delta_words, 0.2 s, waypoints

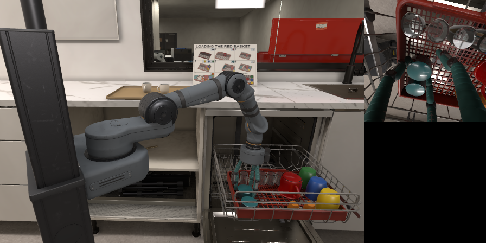R 290 611 829, -7 99 -9, 61 12 78, 80. Base. Camera 958, 0 33 94, 100 0 0

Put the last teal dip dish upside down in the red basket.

R right 0 tipaway 0 open 15 B500500500
